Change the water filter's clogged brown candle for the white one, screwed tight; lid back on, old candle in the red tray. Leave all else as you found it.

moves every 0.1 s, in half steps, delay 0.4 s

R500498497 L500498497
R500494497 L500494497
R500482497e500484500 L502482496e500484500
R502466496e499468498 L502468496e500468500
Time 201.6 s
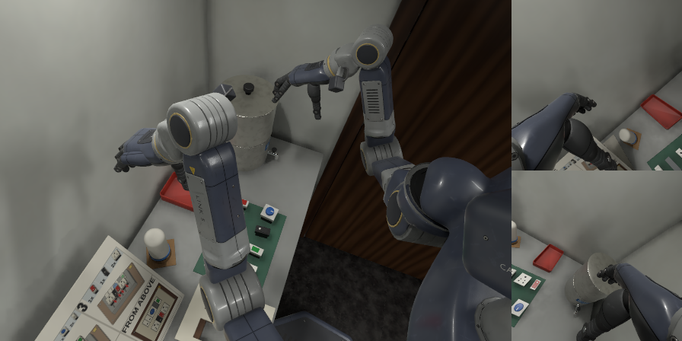C555 R539639398500600500412500548096t515488623i521606624m504606625r487607622l472604602e596655374 L466626334500600500588500452096t515512623i521394624m504394625r487393622l472396602e502640282

R502452496e498456501 L502454496e500456500
R502448496e498452504 L502448496e500450503
R500450497e498454504 L500450497e500452503
R500456497e498458501 L500458497e500458500
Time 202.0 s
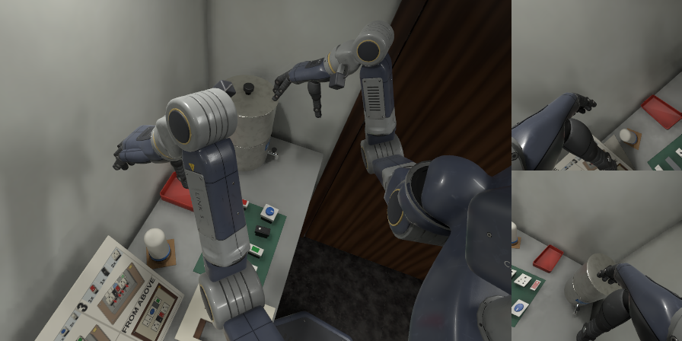C555 R539636398500600499412500548096t515488623i521606624m504606625r487607622l472604602e596653374 L466623334500600500588500452096t515512623i521394624m504394625r487393622l472396602e502638282

R500458497e500460500 L500460497e500460500
R500460497e500462500 L500458497e500460500
R502462496e500464500 L502460496e500462500
R502462496e499464498 L502464496e500464500
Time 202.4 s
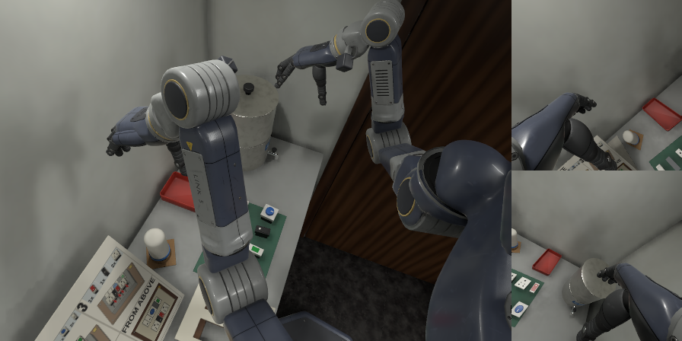C555 R539626398500600500412500548096t515488623i521606624m504606625r487607622l472604602e595643374 L466613334500600500588500452096t515512623i521394624m504394625r487393622l472396602e502628283

R502468496e501468494 L502468496e500468497
R500480497e502480493 L500480497e502478496
hold
hold
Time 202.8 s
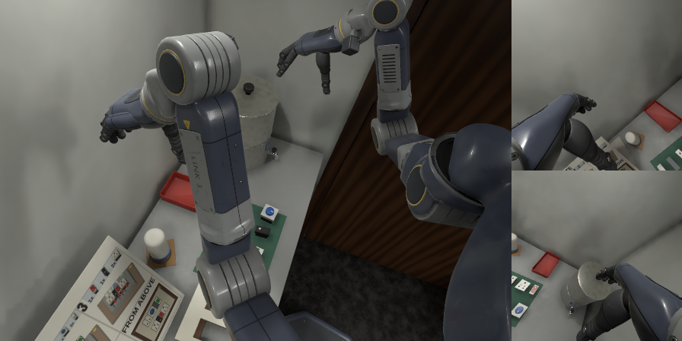C555 R539618398500600500412500548096t515488623i521606624m504606625r487607622l472604602e596634375 L466605334500600500588500452096t515512623i521394624m504394625r487393622l472396602e502619283

hold
hold
hold
R493498508t500508501i500492501m500492500r500492500l500494503e508490504
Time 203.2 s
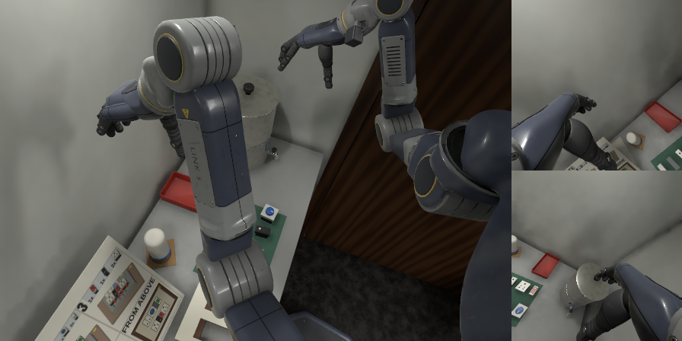C555 R539614398500600500412500548096t515488623i521606624m504606625r487607622l472604602e596630373 L466601334500600500588500452096t515512623i521394624m504394625r487393622l472396602e502615282

R483500524t500512501i500488501m500488500r500488500l500491505e516480508
R471506538t500512501i500488501m500488500r500488500e519474511
R462512545t500505500i500496500m500495500r500495500l501494503e520468512
R457516549m500499500r500496500l501497501e510470513
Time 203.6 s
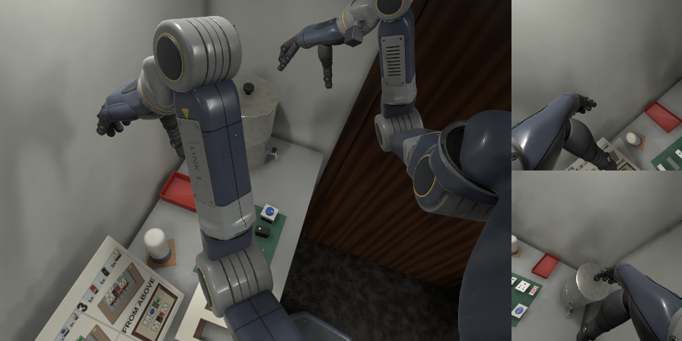C555 R539614398500600500412500548096t515488623i521605624m504606625r487606622l472604602e596630374 L466601334500600500588500452096t515512623i521394624m504394625r487393622l472396602e502615282

R460518549t500507501i500497500m500498500l500498501e493482511
R459522545t500502500i500498500m500497500
R458526543503500500500t500507500i500498500m500498500
R456530542t500498500m500499500
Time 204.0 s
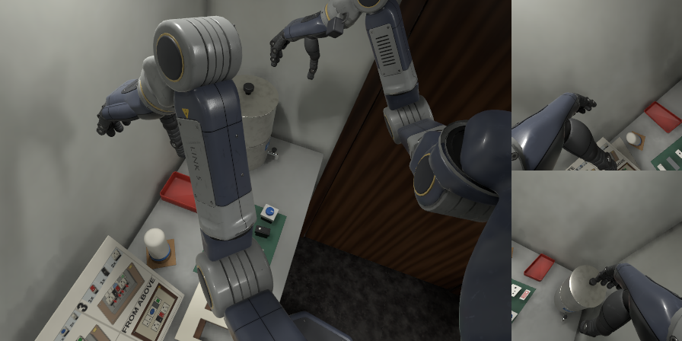C555 R533616406500600499412501548078t515501624i521592626m504594625r488594622l472595607e600624376 L466601334500600500588500452096t515512623i521394624m504394625r487393622l472396602e502615282

R458534540t500498500 L502498496
R459538535
R461542531
R464546528
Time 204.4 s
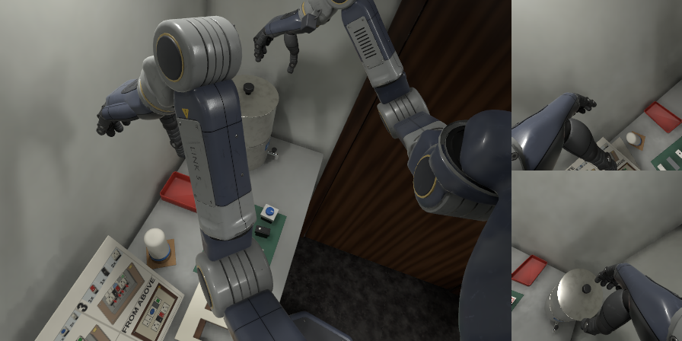C555 R522622419501600500412501548070t515506625i521590626m504591625r488591622l472593608e596621378 L466601334500600500588500452096t515512623i521394624m504394625r487393622l472396602e502615282

R468546525
R476538518
R485528514
R495514507
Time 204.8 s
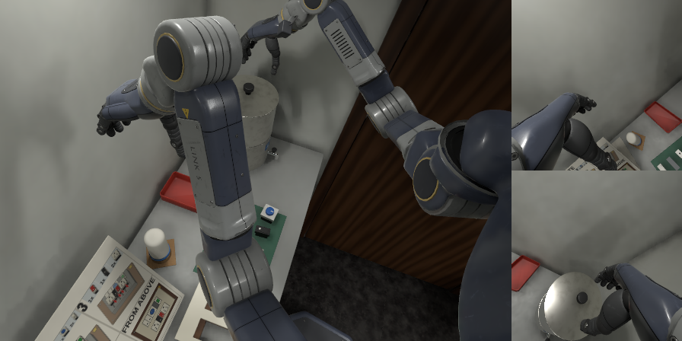C555 R513631427501600500412501548073t515503625i521590626m504591625r488591622l472593608e590622379 L466601334500600500588500452096t515512623i521394624m504394625r487393622l472396602e502615282

R500502500501500502500
hold
hold
R501498494
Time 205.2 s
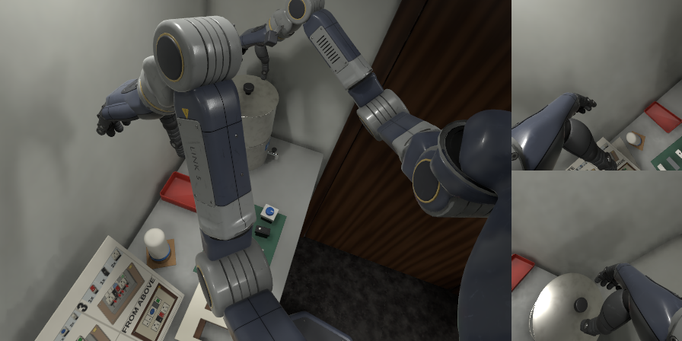C555 R509639432501600500412501548073t515503625i521590626m504591625r488591622l472593608e585624378 L466601334500600500588500452096t515512623i521394624m504394625r487393622l472396602e502615282

hold
R502502496t500507500i500493500m500492500r500492500l501492501
R502510499t500502500i500499500m500499500r500494500l501495501
R500522497t501515500i500493500m500496500r500495500l500496501
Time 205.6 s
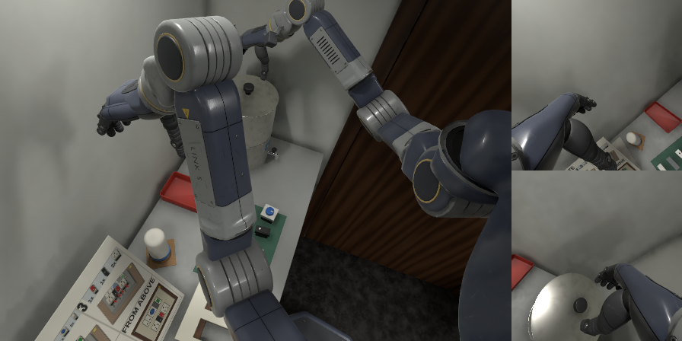C555 R509639432500600500412500548073t515503625i521590626m504591625r488591622l472593608e585624378 L466601334500600500588500452096t515512623i521394624m504394625r487393622l472396602e502615282

R499536496t500503500i500496500m500495500r500495500l500496500
R499542496t500502500m500495500
R501542494t499500500i500497500m500495500
R503534495t500512498i500494499m500498499
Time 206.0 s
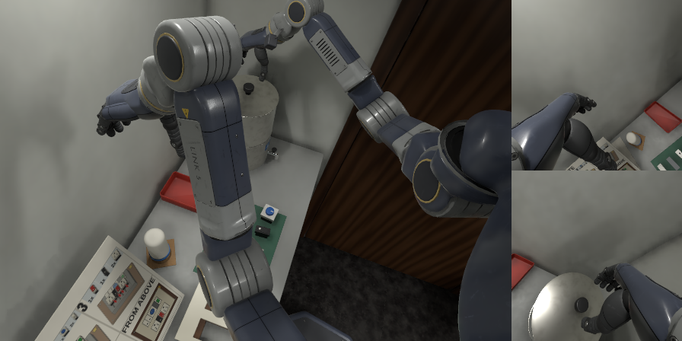C555 R509641432500600500412500548066t515507625i521587626m504588625r488585622l473587609e586625377 L466601334500600500588500452096t515512623i521394624m504394625r487393622l472396602e502615282

R502526496t500501500i500498500m500498500
R500516497t500507499i500495500m500497500
Rt500495500i500502500m500499500
hold
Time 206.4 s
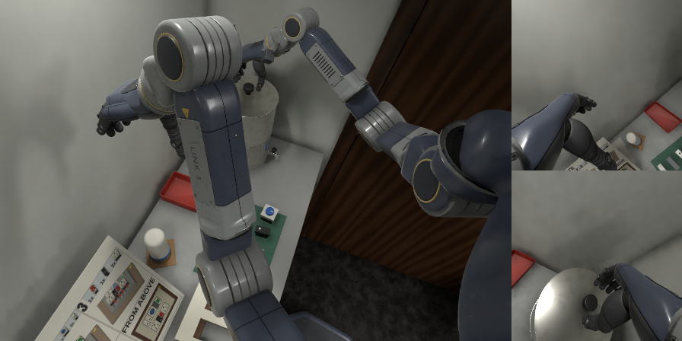C555 R508650431500600500412500548056t515512625i521582626m504582625r488581622l473583609e586630375 L466601334500600500588500452096t515512623i521394624m504394625r487393622l472396602e502615282

Rm500501500
hold
hold
R502496496
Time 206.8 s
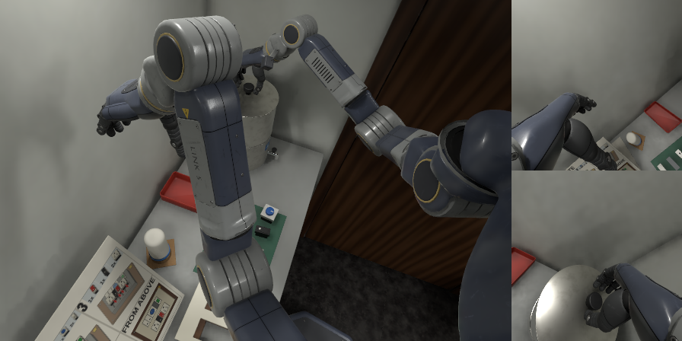C555 R508654431500600500412500548047t515517624i521578625m504579625r488581622l473583609e586632373 L466601334500600500588500452096t515512623i521394624m504394625r487393622l472396602e502615282

R502496493
R502496493
hold
hold
Rt500504500i500497500m500497500r500497500l500497500
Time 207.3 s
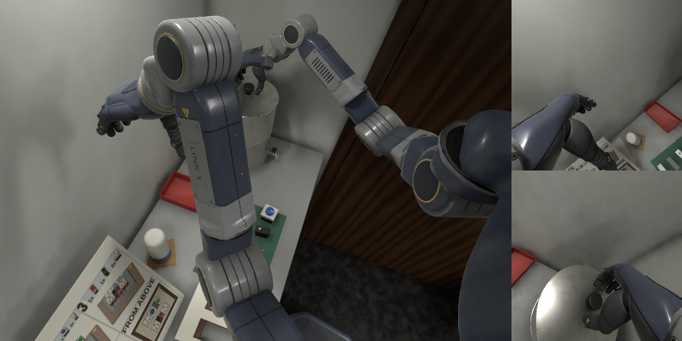C555 R508653431500600500412500548052t515514624i521580625m504580625r488581622l473583609e586632373 L466601334500600500588500452096t515512623i521394624m504394625r487393622l472396602e502615282

Rt500505500i500495500m500495500r500495500l500495500
Rt500505500r500495500l500495500
Rt500504500i500495500m500495500r500495500l500495500
Rt500504500i500495500m500495500r500495500l500495500
Ri500495500m500495500r500495500l500495500
Rt500503500i500496500m500495500r500495500l500495500
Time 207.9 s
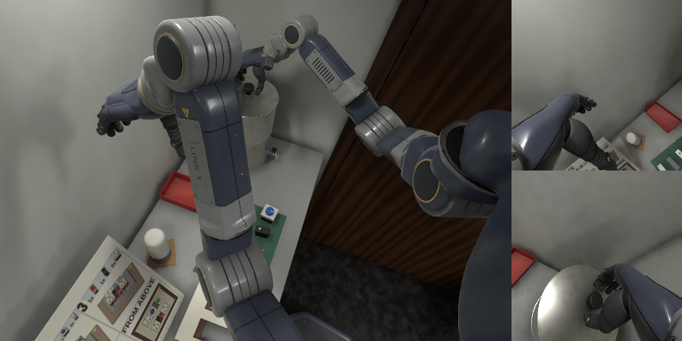C555 R509653431500600500412500548046t515517624i521578625m504577625r488578622l473580609e586632373 L466601334500600500588500452096t515512623i521394624m504394625r487393622l472396602e502615282

Rt500503500i500496500m500495500r500495500l500495500
Rt500504500i500496500m500495500r500495500l500495500
Rt500501500i500496500m500495500r500495500l500495500
Rt500499500i500495500m500495500r500495500l500495500
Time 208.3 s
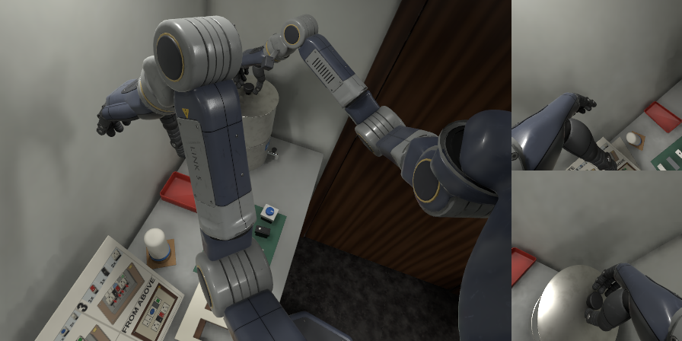C555 R509653431500600500412500548035t515521624i521572625m504571625r488572622l473573609e586632373 L466601334500600500588500452096t515512623i521394624m504394625r487393622l472396602e502615282

Ri500496500m500501500r500495500l500495500
Ri500495500m500501500r500495500l500495500
Rt500502500i500499500m500499500r500496500
Rt500513498i500495499m500495499
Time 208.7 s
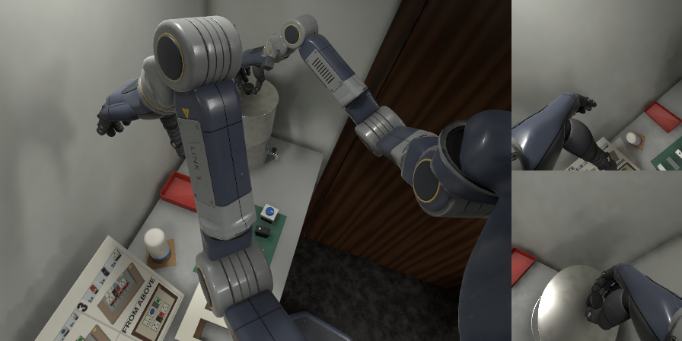C555 R509653431500600500412500548028t515523624i521567625m504566625r488565622l473567609e586632373 L466601334500600500588500452096t515512623i521394624m504394625r487393622l472396602e502615282

Rt501521495i500491497m500493498
Rt501521494i500490496
Rt502523493i499488495m500492497
Rt502526492i499486495
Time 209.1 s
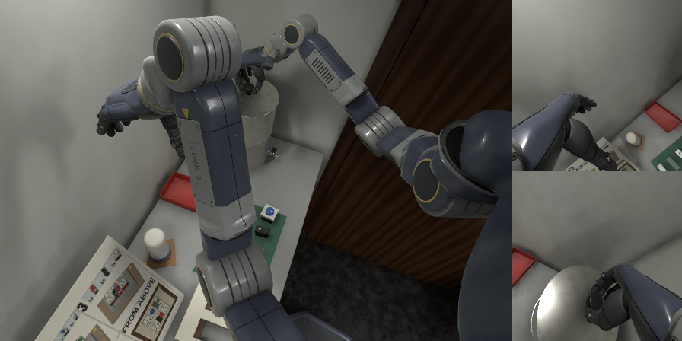C555 R508653431500600500412500548028t515521624i521563626m504565626r488559622l472561609e586632373 L466601334500600500588500452096t515512623i521394624m504394625r487393622l472396602e502615282

Rm501491496
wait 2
R500494497
R502488499
R502480499
R502474499
R500470497
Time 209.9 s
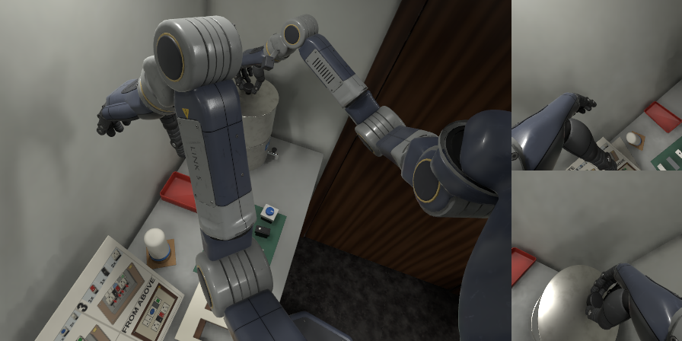C555 R509653431500600500412500548024t516525624i521563625m504564625r488558622l472560609e586632373 L466601334500600500588500452096t515512623i521394624m504394625r487393622l472396602e502615282

R500470497t502529490i499483494m500489496
R499472496t503532487i499481493m500488495
R500474497t504536485i498480492m500487495
R500474497
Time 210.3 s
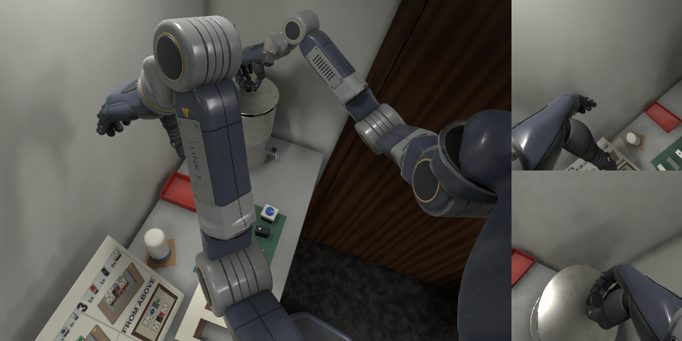C555 R509650431500600500412500548024t516526624i521563625m504565625r488558622l472560609e586631374 L466601334500600500588500452096t515512623i521394624m504394625r487393622l472396602e502615282

R502474496t503534486i498479492m501486494
R501478494
R499482496
R500488497
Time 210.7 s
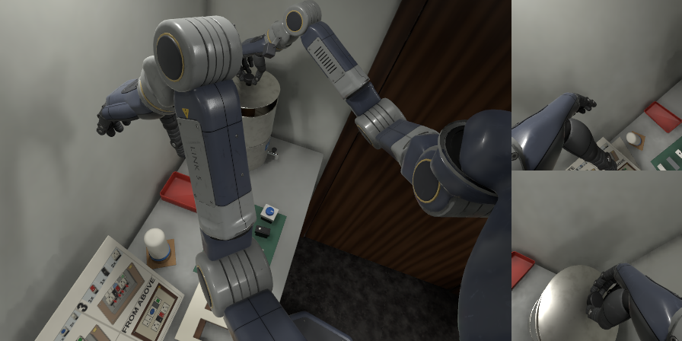C555 R509645431500600500412500548022t516527624i522563625m504565626r488558622l472560609e585628376 L466601334500600500588500452096t515512623i521394624m504394625r487393622l472396602e502615282

hold
hold
R512496486
R524496476
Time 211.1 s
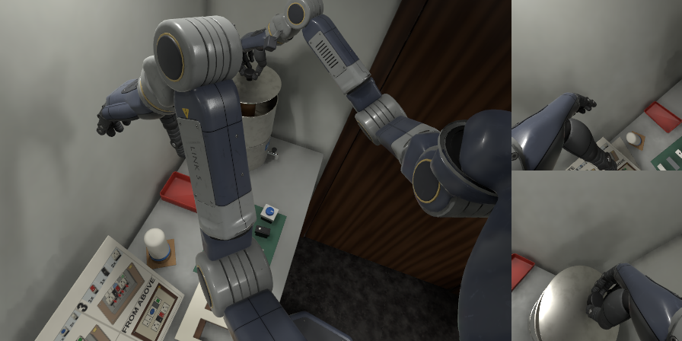C555 R508641431500600500412500548022t516527624i520564625m503565626r488558622l472560609e585626377 L466601334500600500588500452096t515512623i521394624m504394625r487393622l472396602e502615282

R537498463e533520487
R547498453e540524484
R550498451
R550496451
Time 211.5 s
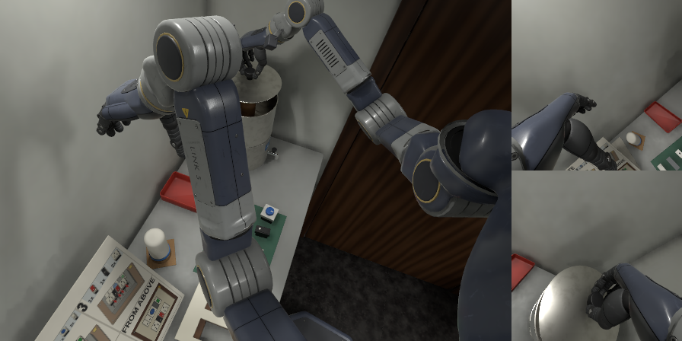C555 R509640430500600500412500548022t516527624i520564625m503565626r488558622l472560609e586626377 L466601334500600500588500452096t515512623i521394624m504394625r487393622l472396602e502615282

R552498449t502533486
R552500449
R550500451
R550498453e531520471
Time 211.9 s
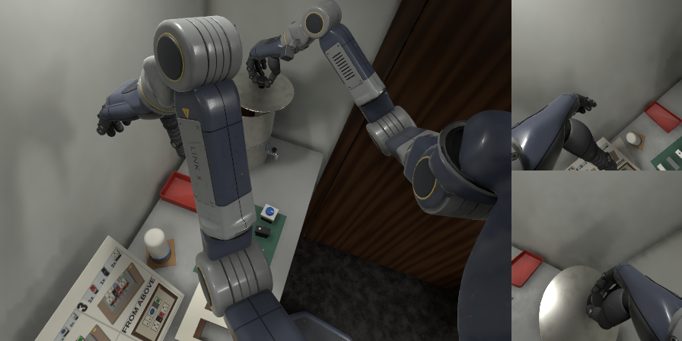C555 R518640422500600501412499548022t516527624i519564625m503565626r488558622l472560609e594632372 L466601334500600500588500452096t515512623i521394624m504394625r487393622l472396602e502615282

R550498453e531518471
R550500453e527522469
R550510456e523528462
R549522459e521532453
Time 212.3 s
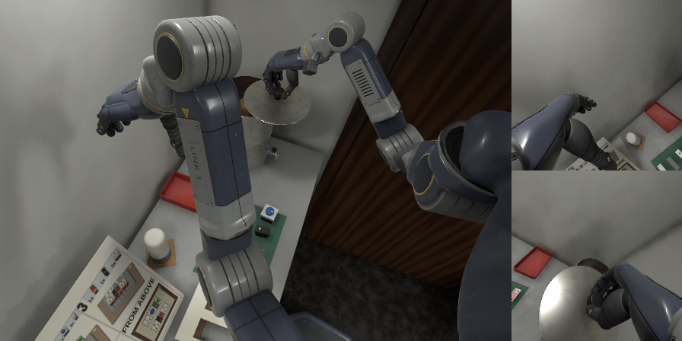C555 R529641411500600501412499548022t516527624i519564625m503565626r488558622l472560609e601639366 L466601334500600500588500452096t515512623i521394624m504394625r487393622l472396602e502615282

R542534462t501533486i501478491
R533544467
R520554480
R508562491i497481492m501484493
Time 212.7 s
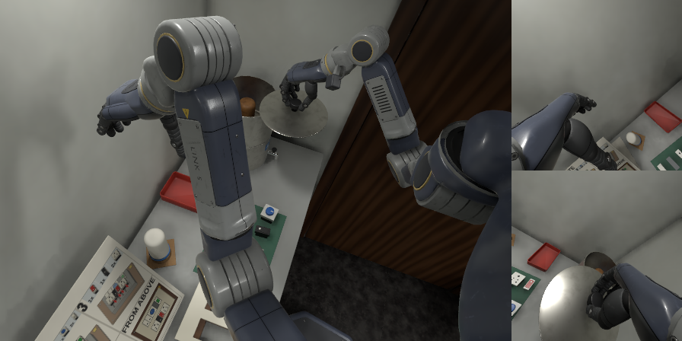C555 R540642402500600501412499548022t516527624i519564625m503565626r488558622l472560609e607645357 L466601334500600500588500452096t515512623i521394624m504394625r487393622l472396602e502615282

R502564499e471534447
R502562499e457536445
R502562496t506533487i497482493e454532445
R503564495e458528444
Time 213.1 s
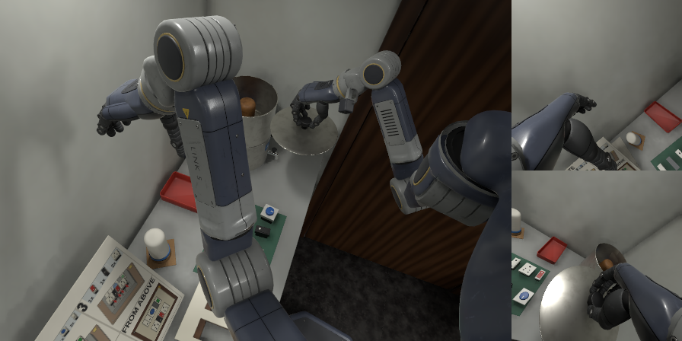C555 R547652396500600500412499548021t513528624i524561625m503566626r488558622l472560609e608654344 L466601334500600500588500452096t515512623i521394624m504394625r487393622l472396602e502615282

R503566495e461522447
R501568494
R499566498
R501566502e476508466
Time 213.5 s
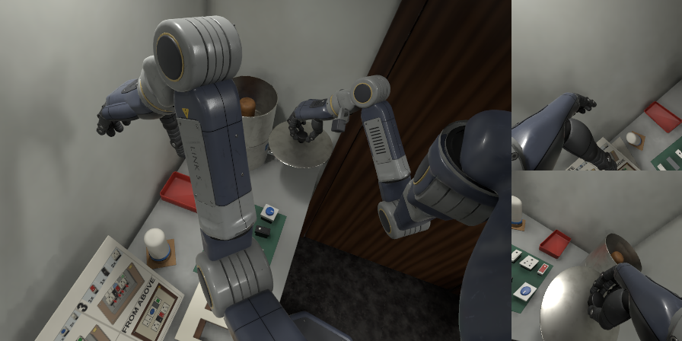C555 R547666396500600500412500548021t512528624i522561625m503566626r488558622l472560609e600661332 L466601334500600500588500452096t515512623i521394624m504394625r487393622l472396602e502615282

R503564500
R500564497t507533486i499481492m502483492
R503562498
R503562498
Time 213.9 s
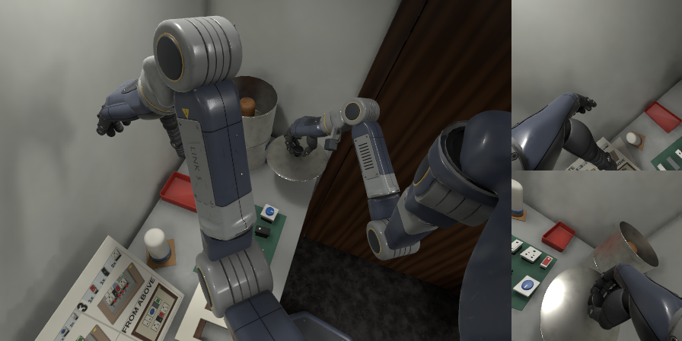C555 R547682395500600500412500548022t513528624i521562625m502566626r488558622l472560609e593665321 L466601334500600500588500452096t515512623i521394624m504394625r487393622l472396602e502615282

R502562499
R500560497
R502548496
R502534496
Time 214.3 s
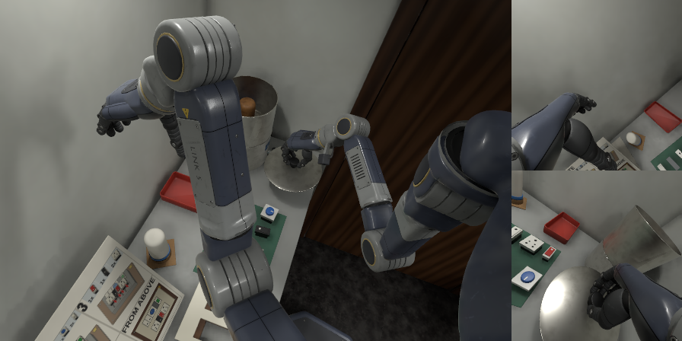C555 R548697396500600500412500548021t514528624i523562625m503566626r488558622l472560609e589666314 L466601334500600500588500452096t515512623i521394624m504394625r487393622l472396602e502615282

R500516497
hold
R500496497
hold
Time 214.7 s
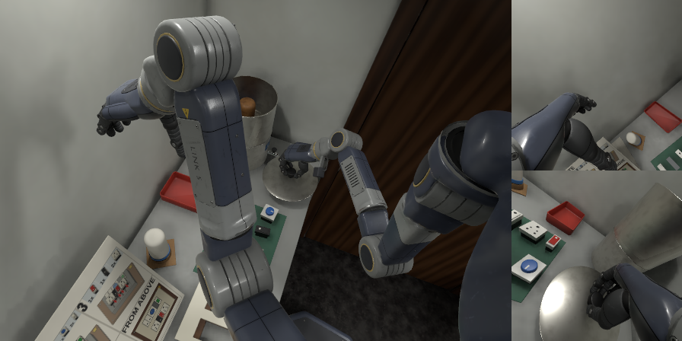C555 R548710396500600500412500548021t515528624i523562625m503565626r488558622l472560609e587666311 L466601334500600500588500452096t515512623i521394624m504394625r487393622l472396602e502615282

hold
R500500497
R500504497
R500508497
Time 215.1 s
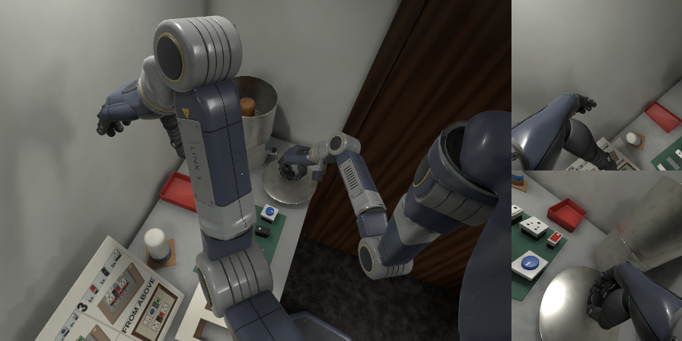C555 R548712396500600500412500548021t515528624i523562625m503565626r488558622l472560609e587666311 L466601334500600500588500452096t515512623i521394624m504394625r487393622l472396602e502615282

R500510497i497480492
R500512497
R500512497
R500512497
R502512496
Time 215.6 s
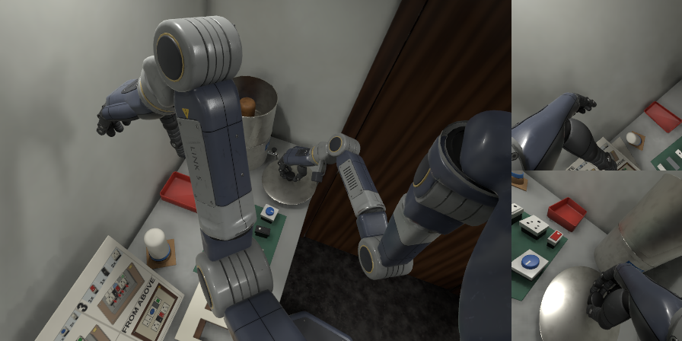C555 R548714396500600500412500548021t515528624i523562625m503565626r488558622l472560609e587666310 L466601334500600500588500452096t515512623i521394624m504394625r487393622l472396602e502615282

R502508496
R500504497
hold
hold
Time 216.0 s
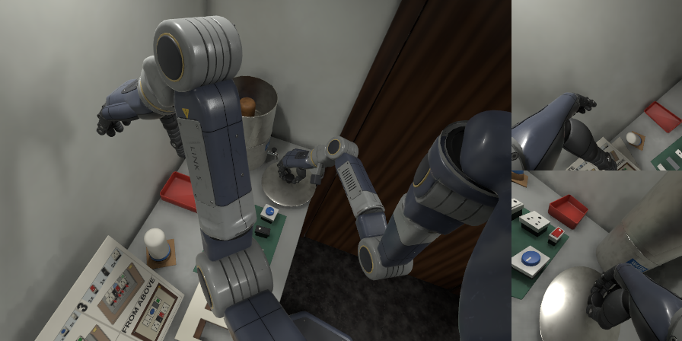C555 R548717396500600500412500548021t515527624i521562625m503565625r488558622l472560609e587666310 L466601334500600500588500452096t515512623i521394624m504394625r487393622l472396602e502615282

hold
R500502497
R501504494
R501504494
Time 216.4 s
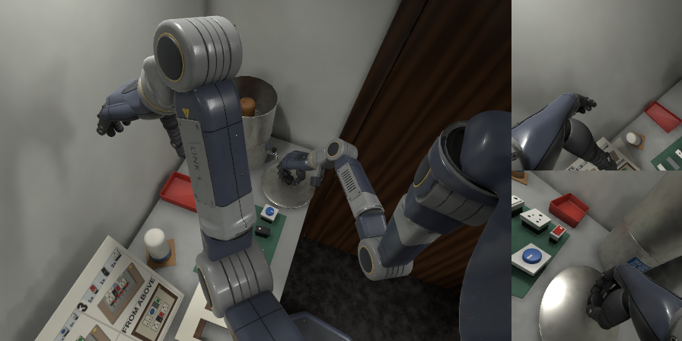C555 R548719395500600500412500548021t516527624i521562625m503565625r488558622l472560609e587666310 L466601334500600500588500452096t515512623i521394624m504394625r487393622l472396602e502615282

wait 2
Rt501518495i499490497m501492497
Rt500501500i500499500m500499500
Rt500499500i500501500m500501500r500502500l500502500
Rt500498500i500503500m500503500r500503500l500503500
R502504496t500497500i500504500m500504500r500505500l500505500
Rt500494500i500509500m500507500r500512500l500512500
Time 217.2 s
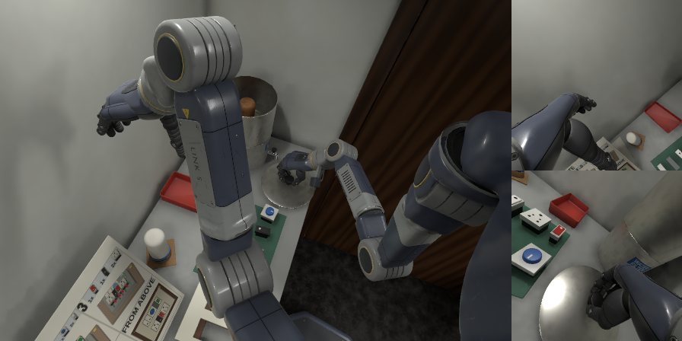C555 R548719395499600501412499548022t516527624i521562625m502565625r488558622l472560609e587666310 L466601334500600500588500452096t515512623i521394624m504394625r487393622l472396602e502615282

Rt500487500i500516500m501515500r500519500l498520500
Rt500488500i500515500r500515500l500515500
Rr500512500l501508500
Rm501502500l501505500
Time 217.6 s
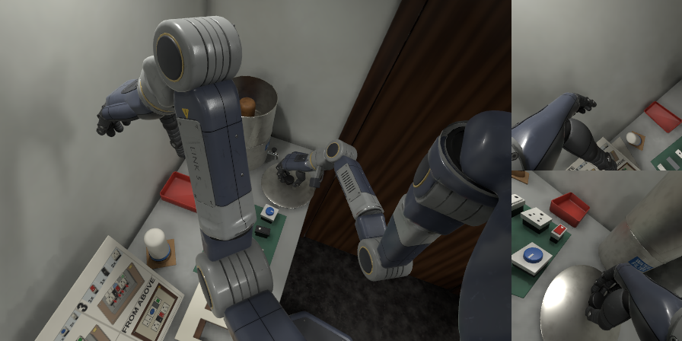C555 R548720395500600500412500548030t515523624i521566625m502569625r488563622l472565609e587666310 L466601334500600500588500452096t515512623i521394624m504394625r487393622l472396602e502615282

hold
hold
hold
hold
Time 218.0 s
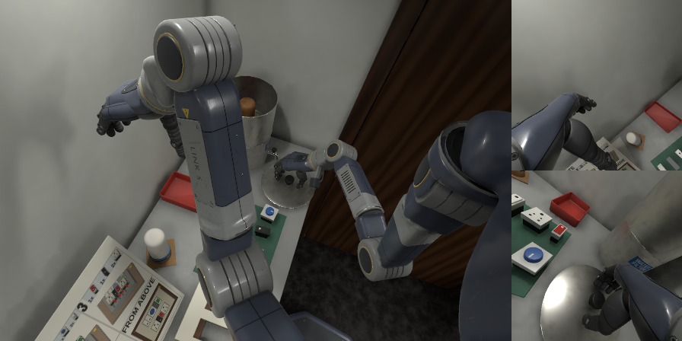C555 R548720395500600500412500548057t515511624i521582625m503583626r488582622l472583609e587666310 L466601334500600500588500452096t515512623i521394624m504394625r487393622l472396602e502615282

R499482498t500493500i500508500m500508500r500508500l501504499
R499462498t500488500i500513500m500513500r500513500l501509498
R500442500
R500428500499502498500
R500422500l499503499
R500422500500504500500
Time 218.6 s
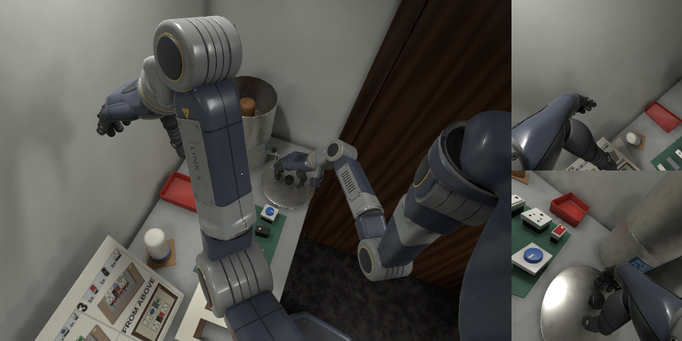C555 R548718395500600500412500548061t515509624i521585625m504585626r488586622l472587609e587666310 L466601334500600500588500452096t515512623i521394624m504394625r487393622l472396602e502615282

R501424502500510500500
R501424504500516500500
R498422504500522500500
R496424501498526501500e515496526
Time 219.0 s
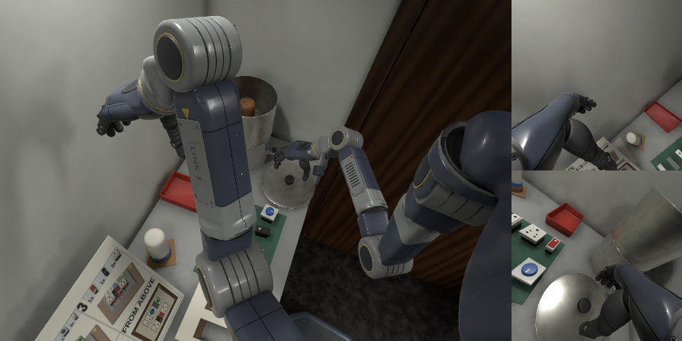C555 R547704395501600500413501549083t515498624i521595625m504596626r488596622l473595607e587666312 L466601334500600500588500452096t515512623i521394624m504394625r487393622l472396602e502615282

R494428499500528500500e517496528
R494434502500530500500
R493438501500530500500
R493442501500530500500
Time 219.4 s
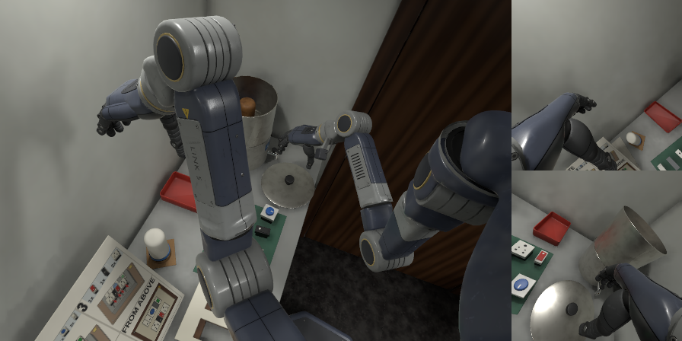C555 R547687396501600500419501559083t515498624i521596625m504596626r488596622l472597606e589666316 L466601334500600500588500452096t515512623i521394624m504394625r487393622l472396602e502615282

R492448503501530502500
R494454505501530502500
R494456505500530500500
R492458506500530500500
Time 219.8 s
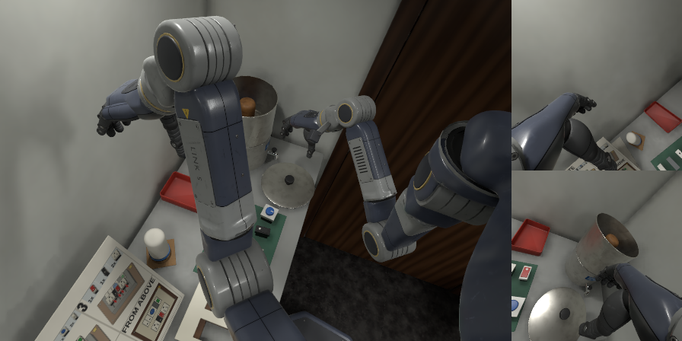C555 R546673397501600500434501575083t515498624i521596625m504596626r488596622l472597606e592665322 L466601334500600500588500452096t515512623i521394624m504394625r487393622l472396602e502615282

R486462511500530500500
R482462516500530500500
R478464520500530500500
R472468522500530500500e482468568
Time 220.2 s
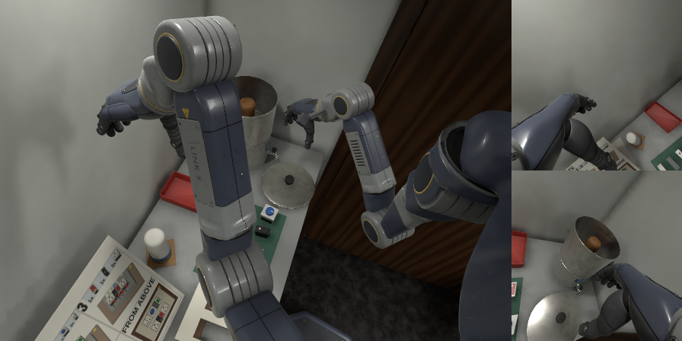C555 R544662399500600500453500588083t515498624i521596625m504596626r488596622l472597606e592663330 L466601334500600500588500452096t515512623i521394624m504394625r487393622l472396602e502615282

R467472526500530500500
R465472530500530500500
R465476533500530500500
R465482533500530500500
